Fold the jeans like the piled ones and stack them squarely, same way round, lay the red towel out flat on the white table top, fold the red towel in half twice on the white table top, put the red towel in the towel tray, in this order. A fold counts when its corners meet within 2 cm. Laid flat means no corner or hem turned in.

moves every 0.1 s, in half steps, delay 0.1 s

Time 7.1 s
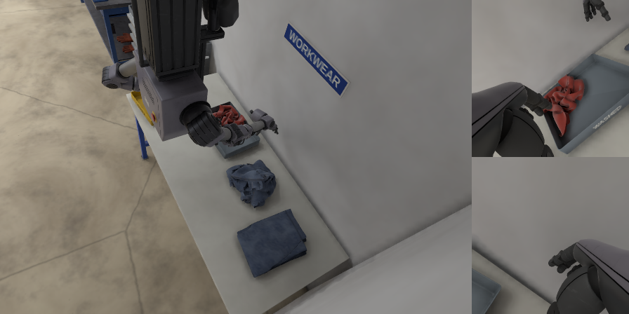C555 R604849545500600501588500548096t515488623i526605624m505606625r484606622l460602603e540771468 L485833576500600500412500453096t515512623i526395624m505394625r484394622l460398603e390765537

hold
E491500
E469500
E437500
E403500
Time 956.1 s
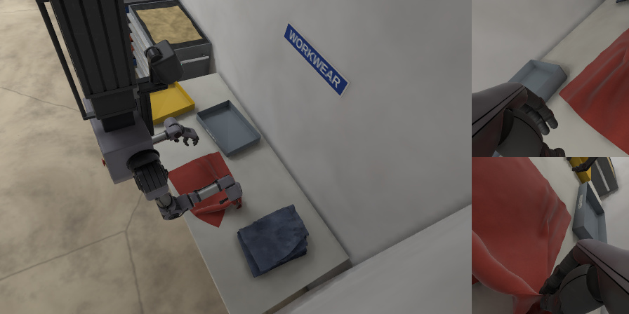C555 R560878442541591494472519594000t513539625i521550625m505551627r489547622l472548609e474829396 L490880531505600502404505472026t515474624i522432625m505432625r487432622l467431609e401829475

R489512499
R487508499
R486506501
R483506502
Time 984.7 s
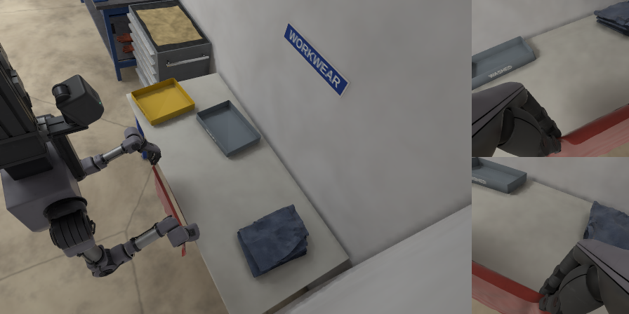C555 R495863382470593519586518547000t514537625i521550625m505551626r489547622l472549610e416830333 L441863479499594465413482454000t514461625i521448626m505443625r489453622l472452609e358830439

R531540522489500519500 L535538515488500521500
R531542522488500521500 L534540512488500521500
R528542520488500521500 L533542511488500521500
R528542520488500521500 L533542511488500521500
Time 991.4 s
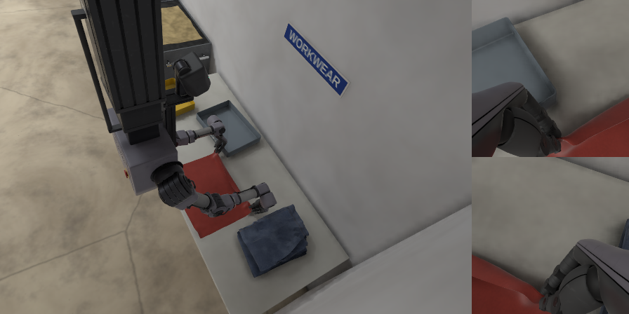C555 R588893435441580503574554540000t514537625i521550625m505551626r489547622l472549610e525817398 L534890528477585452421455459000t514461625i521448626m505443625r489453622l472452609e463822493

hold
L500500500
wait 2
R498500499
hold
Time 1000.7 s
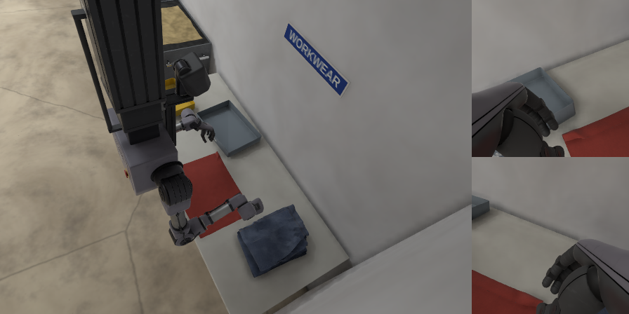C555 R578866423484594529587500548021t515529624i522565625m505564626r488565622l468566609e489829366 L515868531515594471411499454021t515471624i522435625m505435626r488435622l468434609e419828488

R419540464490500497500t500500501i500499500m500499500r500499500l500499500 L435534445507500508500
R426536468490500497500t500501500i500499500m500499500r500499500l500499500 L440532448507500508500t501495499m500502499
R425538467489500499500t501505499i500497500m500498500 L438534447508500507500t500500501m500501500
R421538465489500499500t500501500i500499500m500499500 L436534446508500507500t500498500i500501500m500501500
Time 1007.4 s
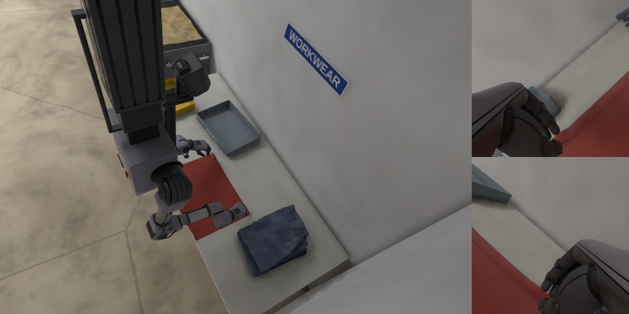C555 R566889424525594523571466561008t515535624i521558626m505558626r488559622l469560609e465828371 L514888518532594509409533474007t515465625i521442625m505442625r488441622l469441609e415828462

hold
R501498510504500497500t500496501i500504500m500504500r500504500l499503500 L509498496500500496500t500503500i500497500m500497501r500497500l499497500
R504496518506498494500t500493501i501507500m500507500r499507500l499507500 L520496493502502492500t500506500i501494500m500494501r499494500l499494500
R507494525507498492500t500490500i501510500m500510499r499509500l498508500 L527494492503502490500t500509500i501491500m500491500r499491500l498491500
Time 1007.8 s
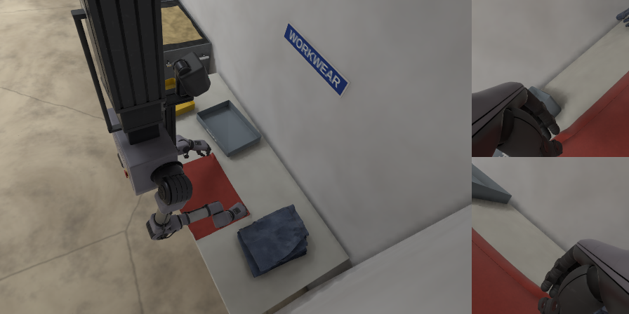C555 R566888425526594524571465561009t515535624i521559625m505559626r488560622l469560609e465828372 L515888518533594509410534474008t515465625i521442625m505441625r488441622l469440609e416828461

R507494525507498492500t500489500i501511500m500511500r499510500l498509500 L525494491503502490500t500511500i501489500m500490500r499491500l498490500
R505494524507498492500t500489500i501511500m500511500r499510500l498511500 L524494490503502490500t500511500i501489500m500489500r499490500l498490500
R506494522507498492500t500489500i501511500m500511500r499511500l498511500 L524494490503502490500t500511500i501489500m500489500r499489500l498489500
R505494524508498493500t500489500i501511500m500511500r499511500l498508500 L525492491501502489500t500511500i501489500m500489500r499489500l498489500
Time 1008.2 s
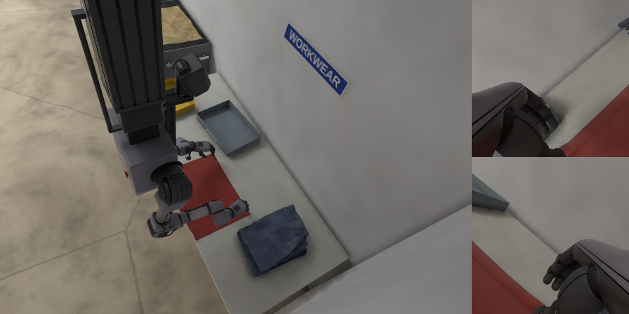C555 R568887430531591528568458560035t515522625i523572625m505572626r487572622l467572609e465828374 L520887516539591511412541476032t515477625i523429625m505429626r487430622l467429609e418828460

R507492525508498493500t500488500i501511500m500511500r499511500l498509500 L525492491501502489500t500511500i501489500m500489500r499489500l498490500
R504494525506498494500t500488500i501511500m500511500r499511500l498511500 L524494490503502490500t500512500i501489500m500489500r499489500l498492500
R505494524506498494500t500488500i501510500m500511500r499511500l498511498 L525496489503502490500t500512500i501489500m500489500r499489500l499493500
R507494525508498493500t500490500i501509500m500510500r499510500l498509498 L524494490503502490500t500511500i501490500m500489500r499489500l499493499
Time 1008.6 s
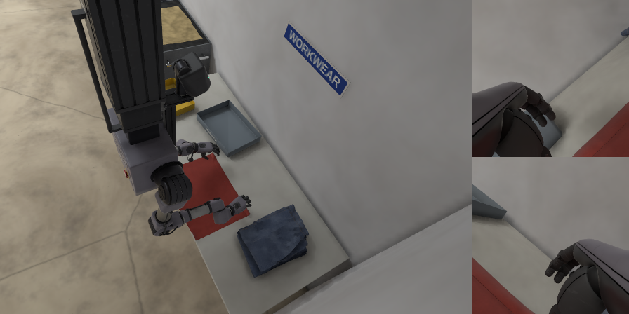C555 R569885436535588533565452559063t515508625i524586626m505586626r486586622l464586609e466828376 L526885514546588512415548478060t515491625i524415626m505415626r486415622l464415609e421828459

R507494525508498493500 L525492491503502490500i501493500l498493498
R507494525507498492500 L525494491501502489500
R506494526507498492500i500501500 L525496491501502489500
R505500524506498494500 L523502492502502492500t501501500
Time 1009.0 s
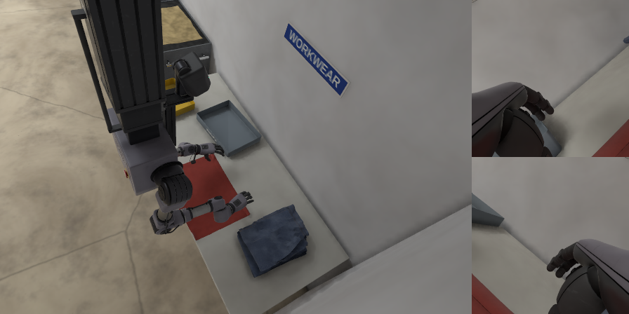C555 R571884441539584538561446557082t515498625i525595626m505596626r485596622l462594607e468829378 L531884512552584513418554480082t514501625i525405626m505404626r485404622l462407608e424829459

R504506518505500496500 L519506495501502494500
R505516512504500497500 L514516496
R503524511 L511524497
R504528509 L511526497
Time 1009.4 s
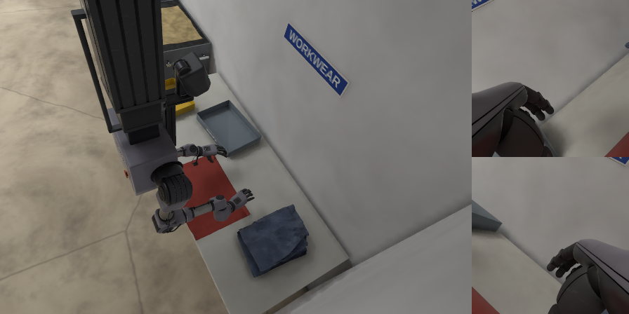C555 R572885445542581541559441556083t515498625i525596626m505596626r485596622l462594607e470829380 L536885511556581513421558481083t515502625i525405626m505404626r485404622l462407608e426829461

R504526509 L510524499
R503526511 L510526499
R501524510 L508524498
R502516505 L506516497
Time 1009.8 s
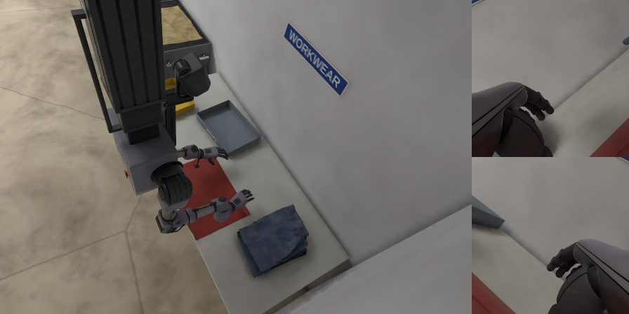C555 R573891447542581541559441556083t515498625i525596626m505596626r485596622l462594607e474830380 L538891510556581513421558481083t515502625i525405626m505404626r485404622l462407608e429830464

hold
L498502499500500500500
hold
L500500500
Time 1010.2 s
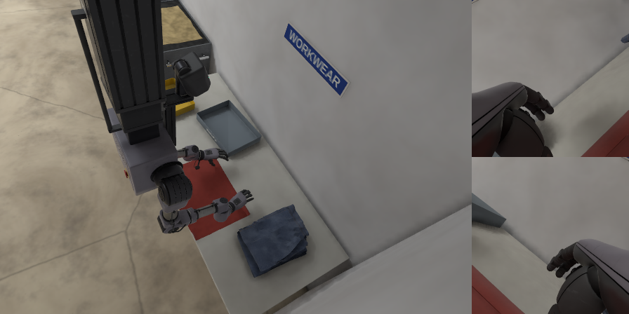C555 R573893448542581541559441556083t515498625i525596626m505596626r485596622l462594607e476830380 L538893510557581513421558481083t515502625i525405626m505404626r485404622l462407608e430830465

hold
hold
R502506501 L500504500
R502510501 L502508501
R503512502 L502510501
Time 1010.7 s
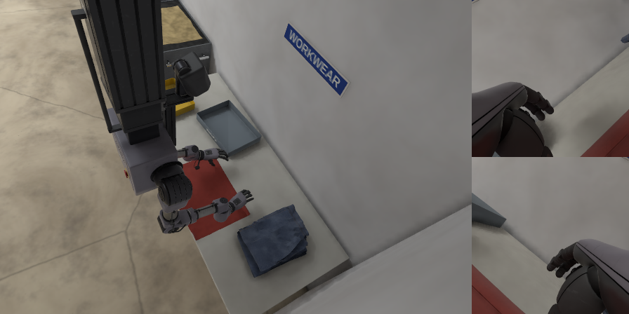C555 R573893448542581541559441556083t515498625i525596626m505596626r485596622l462594607e476830380 L538893510557581513421558481083t515502625i525405626m505404626r485404622l462407608e430830465

R502510501 L502510501
R502508501 L500508500
hold
R499502502t500497499 L499502502
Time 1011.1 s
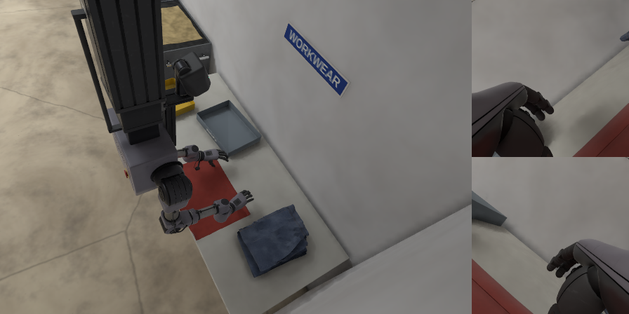C555 R574895448542581541559441556081t515500625i525596626m505596626r485596622l462594607e478830380 L539895510557581513421558481083t515502625i525405626m505404626r485404622l462407608e430830466

R497500501t499496499
R497498501t499495499 L500502500t500500499
Rt500495499
Rt500495499 Lt499501499
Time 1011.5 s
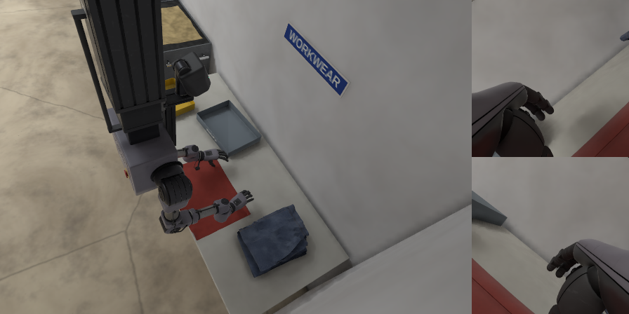C555 R574895448542581541559442556081t515500625i525596626m505596626r485596622l462594607e478830380 L539895510556581513421558481082t516502625i525405626m505404626r485404622l462407608e430830467

R500498500
hold
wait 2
R503500502t500498500 L502498501501500498500t499502500
R505500503501500498500 L505498503
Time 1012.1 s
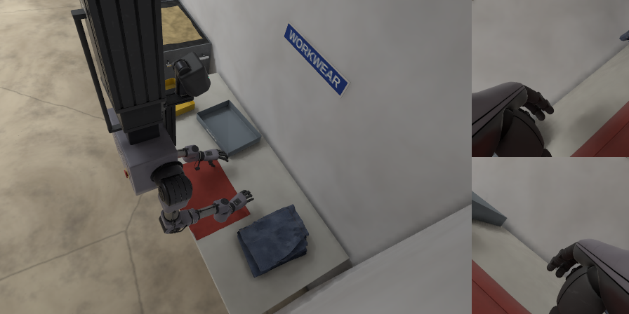C555 R573895448542581541559441556084t515497624i525596626m505596626r485596622l462594607e478830380 L539895510556582513421558481082t515502624i525405626m505404626r485404622l462407608e430830467

R507500504t500499500 L509498505503500499500
R507500504 L509500505
R509500505 L507500504
R508500507 L506500506
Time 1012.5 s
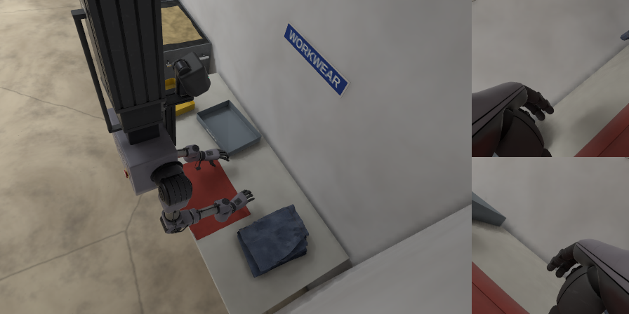C555 R575895449542581541559441556084t515496624i525596626m505596626r485596622l462594607e479830380 L540895511557581514421559482084t514503624i525405626m505404626r485404622l462407608e431830467

R509498505t500500501 L509498505t500500501
R509498505 L509496505
R509496505t500501500 L509496505t500499500
R509496505 L507496504
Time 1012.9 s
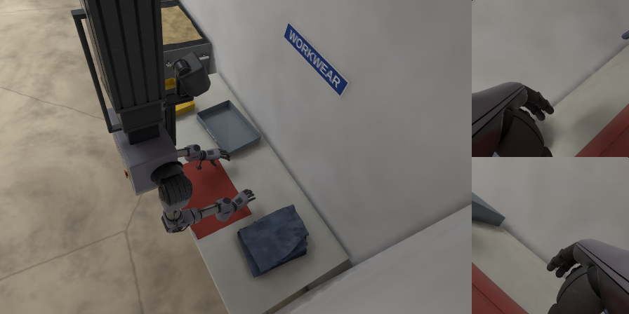C555 R577894450542581541559441556085t515496625i525596626m505596626r485596622l462594607e481830381 L542895512557581514421558482084t514504625i525405626m505404626r485404622l462407608e433830468

R506496506 L507496504
R507496504 L507496504
R507496504 L507496504
R507494504 L507496504
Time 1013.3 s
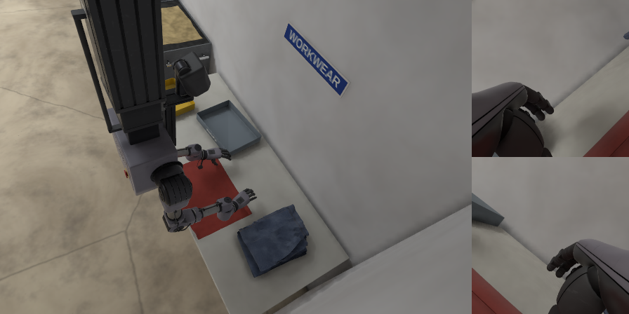C555 R578894451542581541558441556084t515497624i525596626m505596626r485596622l462594607e482830382 L543894513557581514421559482083t515502624i525405626m505404626r485404622l462407608e434830469

R507494504t500501500 L507494504
R507494504 L507494504
R507494504 L507494504
R504494505 L507494504
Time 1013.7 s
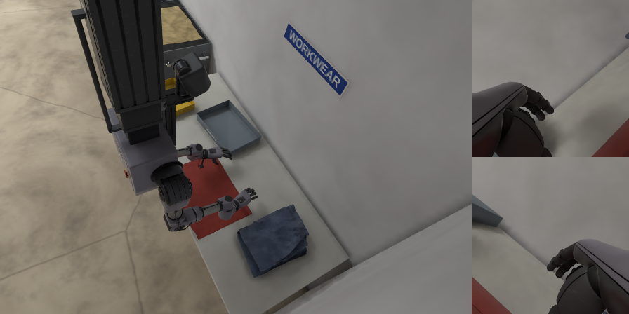C555 R580893451542581542558441555083t515498624i525596626m505596626r485596622l462594607e483830383 L545893513557581514421559482083t515502624i525405626m505404626r485404622l462407608e435830469

R505494503 L505494503
R505494503 L506496501
L504498500
hold
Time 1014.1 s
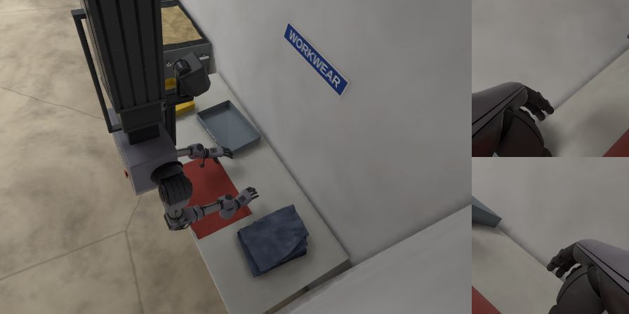C555 R581891452542581541558441556083t515498624i525596626m505596626r485596622l462594607e483830384 L546892514557581514421559482083t515502624i525405626m505404626r485404622l462407608e436830469

hold
hold
hold
R496490495494502506500t500502500i500499500m500499500r500499500l500502499 L492490498498498508500t500499500i500501500m500501500r500501500l500502501
R492480491489504512500t500505500i500496500m500495500r500496500l500499501 L483478497496496516500t500495500i500504500m500504500r500504500l501505502
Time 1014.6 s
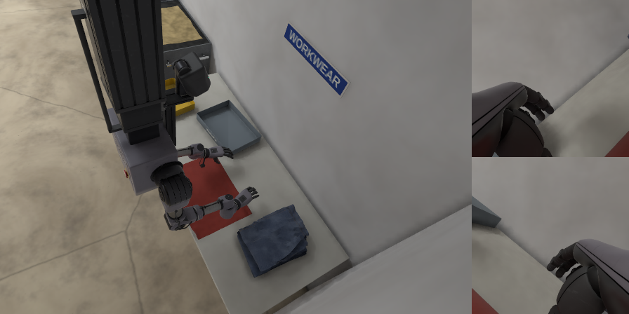C555 R581891452542581541559441556083t515498624i525596626m505596626r485596622l462595607e483830384 L546892514556581514421558482083t515502624i525405626m505404626r485404622l462407608e437830469

R487474486484506516500t500508500i499492500m500492500r501492500l501496502 L478472499494494519500t500492500i499508500m500508500r501508500l502508502
R487472481480508519500t500510500i499490500m500490500r501490500l502493503 L476472502493492524500t500490500i499510500m500510500r501510500l502510501
R488474473479508520500t500510500i499490500m500489500r501489500l502492502 L469476506492492530500t500489500i499510500m500511500r501510500l501504500
R489486462480508523500t500504500i500499500m500499500r500495500l502492501 L462486511490492531500t500497500i500501500m500500499r500505500
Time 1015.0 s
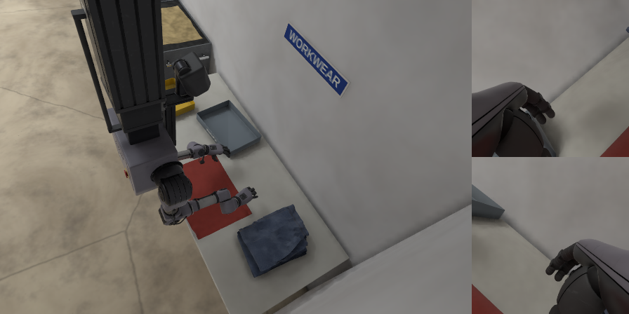C555 R578886448533590530567456559063t515508624i524586626m505586626r486586622l463590609e476829389 L541886514543590512414544476064t515493624i524414626m505413626r486414622l465418610e437829460

R491498456479508525500t500511499i500496499m500498499r500496500l502493500 L455496514491492529500t501490499i500504499m500502499r500504500l500501500
R489502455479508525500t500501500i500498500m500497500l500499500 L454500516491492529500t500499500i500502500m500503500
R487502454480508523500t500501500i500499500m500498500l500498500 L454500516490492531500i500501500m500501500
R488500452479508525500t500508499i500494500m500495500 L454500516490492531500t500492500i500505500m500503500
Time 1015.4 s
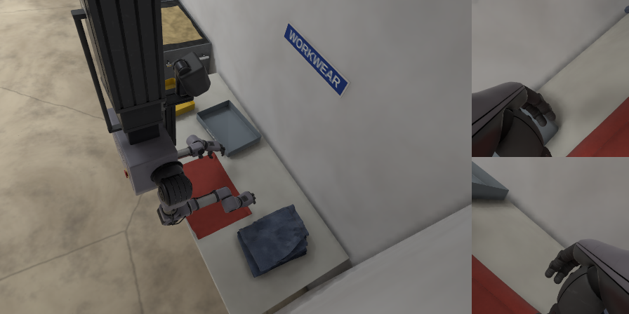C555 R575886439517597515577477560052t515515624i524582625m505582625r486581622l464583610e474829389 L531886517522597507408523469053t515486624i524418625m505418625r486419622l465418610e435829459

R488500452479506525500t500499500i500498500m500499500 L454502516491494529500t500499500i500502500
R490502453479506525500 L454502516490494531500t500495500i500503500
R490502457481506521500 L460500514492494527500t500504500i500499500
R496502475489504512500i500501500 L477500508495496518500
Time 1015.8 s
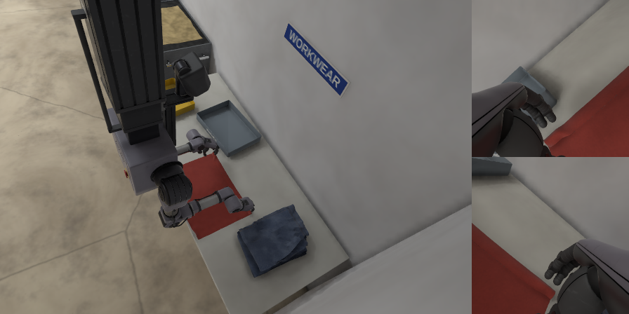C555 R571886428500600501582500558050t515514624i523579625m505580625r486581622l465581610e476829386 L520886520500600500407500463047t515483624i523421625m505419625r486419622l465419610e434829462

R499500490 L492500502
R500500500499500502500
R499500502 L500500500
hold
